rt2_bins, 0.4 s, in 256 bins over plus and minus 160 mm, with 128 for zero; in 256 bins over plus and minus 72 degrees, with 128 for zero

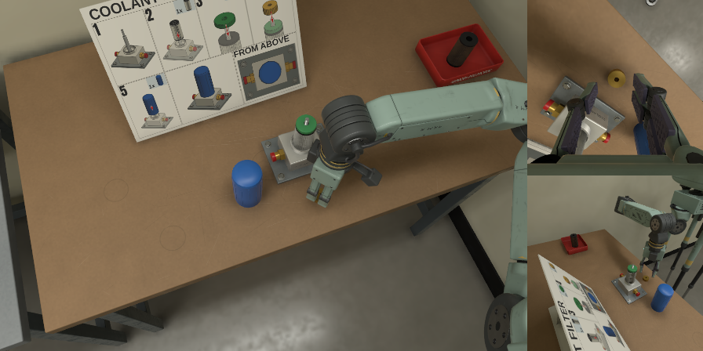R 561 248 65, 0 0 -100, -78 63 0, 50. Base. Camera 260 433 883, 38 -7 -92, -16 -99 1

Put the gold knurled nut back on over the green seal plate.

0 127 129 106 128 128 128 149 128 128 128
